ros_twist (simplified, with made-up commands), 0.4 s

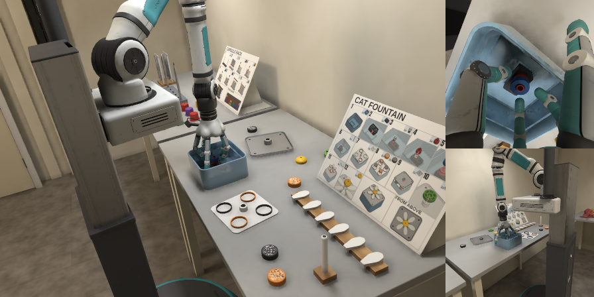R 323 113 64, -5 -3 -100, 93 -37 -4, 52, tips 0 -34 146, 100 -33 140, 20 28 147, -19 26 146, -98 -32 141. Base. Camera -122 -983 686, 36 82 -45, 87 -46 -14

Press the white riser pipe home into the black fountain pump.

twist: {linear: {x: 0.001, y: 0.000, z: 0.094}, angular: {x: 0.00, y: 0.00, z: 0.00}}
gripper: {position: 0.053}
thumb: {thumb_x: 0.000, thumb_y: 0.000, thumb_z: 0.000}
index: {index_x: 0.000, index_y: 0.000, index_z: 0.000}
middle: {middle_x: 0.000, middle_y: 0.000, middle_z: 0.000}
ring: {ring_x: 0.000, ring_y: 0.000, ring_z: 0.000}
little: {little_x: 0.000, little_y: 0.000, little_z: 0.000}
cmd_vel: {linear: {x: 0.000, y: 0.000}, angular: {z: 0.000}}
